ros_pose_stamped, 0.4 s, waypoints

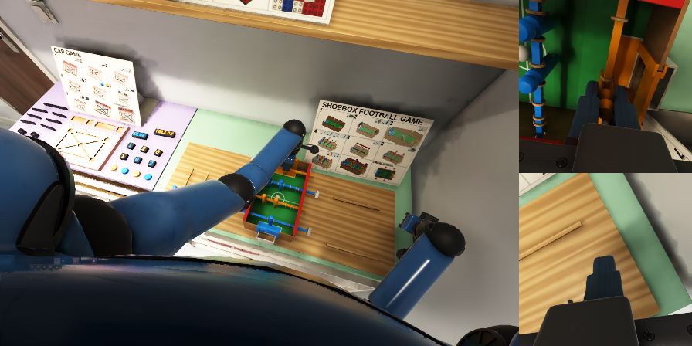R 429 -383 196, 47 -16 -87, -31 -95 1, 0. L 589 44 95, -1 0 -100, 100 -2 -1, 17. Base. Camera 93 18 923, 46 13 -88, 28 -96 0
right_pose: {position: {x: 0.4285, y: -0.3827, z: 0.1964}, orientation: {x: 0.954, y: -0.150, z: 0.254, w: 0.043}}
right_gripper: {position: 0.0000}
left_pose: {position: {x: 0.5895, y: 0.0443, z: 0.0953}, orientation: {x: -0.713, y: -0.701, z: 0.004, w: 0.003}}
left_gripper: {position: 0.0170}
base: {forward: 0.0000, left: 0.0000, turn_left: 0.000}

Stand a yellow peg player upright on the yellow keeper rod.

right_pose: {position: {x: 0.4286, y: -0.3827, z: 0.1963}, orientation: {x: 0.954, y: -0.150, z: 0.254, w: 0.043}}
right_gripper: {position: 0.0001}
left_pose: {position: {x: 0.5898, y: 0.0467, z: 0.0803}, orientation: {x: -0.713, y: -0.701, z: 0.003, w: 0.001}}
left_gripper: {position: 0.0000}
base: {forward: 0.0001, left: 0.0001, turn_left: 0.000}
